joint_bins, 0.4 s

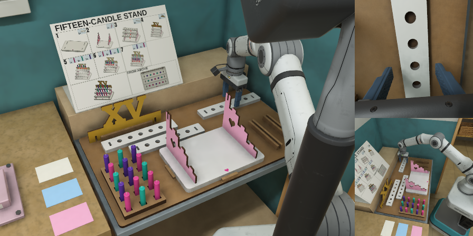R joints -2 56 62 0 62 -112, 759 25 850, 0 0 -100, 92 40 0, 68. Torso joints 455. Base. Camera -337 339 1609, 79 -7 -61, -8 -100 1

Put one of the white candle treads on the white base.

127 135 127 126 122 130 158 128 128 128 128
